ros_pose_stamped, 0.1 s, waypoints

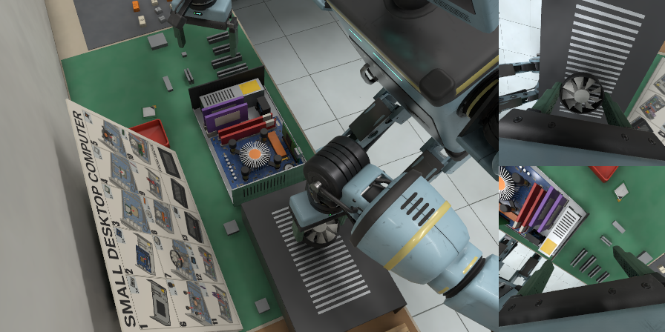R 401 -278 958, 0 0 -100, 70 -71 0, 110. L 418 187 908, 0 0 -100, 99 -15 0, 73. Base. Camera 668 400 1641, -24 -45 -86, -87 50 -2
right_pose: {position: {x: 0.4010, y: -0.2781, z: 0.9576}, orientation: {x: -0.925, y: -0.380, z: -0.002, w: 0.002}}
right_gripper: {position: 0.1100}
left_pose: {position: {x: 0.4184, y: 0.1869, z: 0.9084}, orientation: {x: 0.757, y: 0.653, z: -0.001, w: 0.001}}
left_gripper: {position: 0.0729}
base: {forward: 0.0000, left: 0.0000, turn_left: 0.000}

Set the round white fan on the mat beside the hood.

right_pose: {position: {x: 0.4013, y: -0.2786, z: 0.9565}, orientation: {x: -0.923, y: -0.384, z: -0.001, w: 0.001}}
left_pose: {position: {x: 0.4168, y: 0.2312, z: 0.9046}, orientation: {x: 0.754, y: 0.656, z: 0.003, w: 0.000}}
left_gripper: {position: 0.0670}
base: {forward: -0.0003, left: -0.0002, turn_left: 0.000}
